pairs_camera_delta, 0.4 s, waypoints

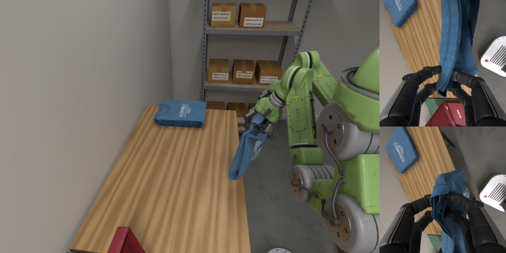R 330 -82 953, -37 59 72, 76 63 -13, 3, tips 19 -10 145, 18 9 144, -18 8 144, -18 -9 144. L 239 5 835, -37 59 72, 76 63 -13, 2, tips 17 10 145, 18 -8 144, -18 -8 144, -18 9 144. Base. Camera 868, 0 -81 -59

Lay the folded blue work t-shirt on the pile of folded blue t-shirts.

R: position x=+1 y=-1 z=+1 rotation rx=+0.0 ry=-0.1 rz=-0.1 grip=-3 thumb thumb_x=-1 thumb_y=+21 thumb_z=-11 index index_x=+0 index_y=-30 index_z=-18 middle middle_x=+0 middle_y=-29 middle_z=-17 ring ring_x=+0 ring_y=+29 ring_z=-17 | L: position x=+1 y=-1 z=+1 rotation rx=+0.0 ry=-0.1 rz=+0.0 grip=-2 thumb thumb_x=+1 thumb_y=-21 thumb_z=-11 index index_x=+0 index_y=+29 index_z=-17 middle middle_x=+0 middle_y=+29 middle_z=-18 ring ring_x=+0 ring_y=-29 ring_z=-17 | base forward=+75 left=-83 turn_left=+4.0
